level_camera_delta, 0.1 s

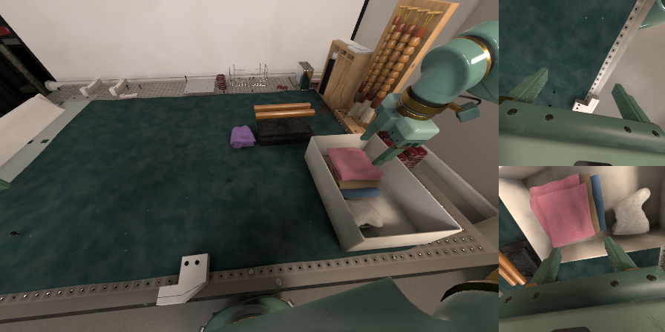R 314 294 309, -2 99 15, 1 15 -99, 70. L -447 257 115, -1 100 5, 24 5 -97, 106. Base. Camera 1290, 0 76 65, 100 0 0

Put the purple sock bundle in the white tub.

L500500500 B500501512
